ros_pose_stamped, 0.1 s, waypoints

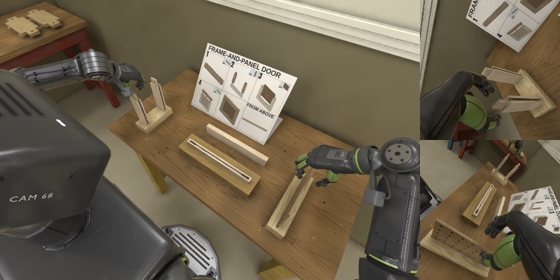R 457 -275 1006, 0 0 -100, 1 100 0, 36, tips 15 22 124, 24 72 125, 6 72 125, -10 40 66, -21 39 60. L 393 412 1022, 0 39 -92, -100 0 0, 45, tips 15 -17 124, 23 -77 125, 7 -77 125, -10 -40 66, -21 -39 59. Base. Camera 91 -211 1535, 46 37 -81, 61 -79 -2
right_pose: {position: {x: 0.4567, y: -0.2747, z: 1.0063}, orientation: {x: -0.004, y: -1.000, z: 0.002, w: 0.001}}
right_gripper: {position: 0.0355}
right_thumb: {thumb_x: 0.0151, thumb_y: 0.0217, thumb_z: 0.1245}
right_index: {index_x: 0.0240, index_y: 0.0720, index_z: 0.1251}
right_middle: {middle_x: 0.0062, middle_y: 0.0724, middle_z: 0.1252}
right_ring: {ring_x: -0.0098, ring_y: 0.0403, ring_z: 0.0662}
right_little: {little_x: -0.0210, little_y: 0.0395, little_z: 0.0597}
left_pose: {position: {x: 0.3925, y: 0.4120, z: 1.0222}, orientation: {x: -0.692, y: 0.695, z: 0.140, w: 0.140}}
left_gripper: {position: 0.0446}
left_thumb: {thumb_x: 0.0149, thumb_y: -0.0171, thumb_z: 0.1244}
left_index: {index_x: 0.0235, index_y: -0.0767, index_z: 0.1255}
left_middle: {middle_x: 0.0067, middle_y: -0.0768, middle_z: 0.1248}
left_ring: {ring_x: -0.0098, ring_y: -0.0402, ring_z: 0.0658}
left_little: {little_x: -0.0214, little_y: -0.0392, little_z: 0.0594}
base: {forward: 0.0000, left: 0.0000, turn_left: 0.000}

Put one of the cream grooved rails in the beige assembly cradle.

right_pose: {position: {x: 0.4573, y: -0.2741, z: 1.0060}, orientation: {x: -0.004, y: -1.000, z: 0.002, w: 0.001}}
right_gripper: {position: 0.0356}
right_thumb: {thumb_x: 0.0153, thumb_y: 0.0216, thumb_z: 0.1245}
right_index: {index_x: 0.0232, index_y: 0.0721, index_z: 0.1251}
right_middle: {middle_x: 0.0062, middle_y: 0.0719, middle_z: 0.1253}
right_ring: {ring_x: -0.0099, ring_y: 0.0404, ring_z: 0.0661}
right_little: {little_x: -0.0216, little_y: 0.0395, little_z: 0.0597}
left_pose: {position: {x: 0.3935, y: 0.4113, z: 0.9901}, orientation: {x: -0.692, y: 0.695, z: 0.139, w: 0.140}}
left_gripper: {position: 0.0362}
left_thumb: {thumb_x: 0.0148, thumb_y: -0.0227, thumb_z: 0.1244}
left_index: {index_x: 0.0235, index_y: -0.0717, index_z: 0.1255}
left_middle: {middle_x: 0.0067, middle_y: -0.0728, middle_z: 0.1248}
left_ring: {ring_x: -0.0099, ring_y: -0.0404, ring_z: 0.0650}
left_little: {little_x: -0.0212, little_y: -0.0392, little_z: 0.0594}
base: {forward: 0.0002, left: -0.0006, turn_left: 0.000}
